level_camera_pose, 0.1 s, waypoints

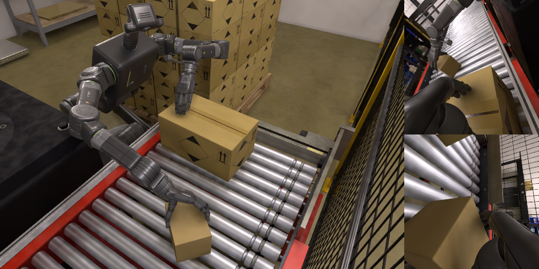R -38 830 506, 15 83 -54, 95 3 31, 96, tips 15 -16 120, 20 114 117, 4 111 122, -13 110 119, -28 108 100. L -78 736 1028, 0 100 -3, 25 3 97, 96, tips 15 12 123, 21 -106 124, 4 -106 125, -13 -107 122, -28 -104 102. Camera 1548, 1 66 75, 100 -1 0
R490707376515583446595503531096t500500500i500500500m500500500r500500500l500500500 L480684507500600497525503597096t500500500i500500500m500500500r500500500l500500500

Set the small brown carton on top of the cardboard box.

R491698377515583447595503531096t499536505i500483506m500485502r500492503 L481686507500600500524500597096t500499501m499500501
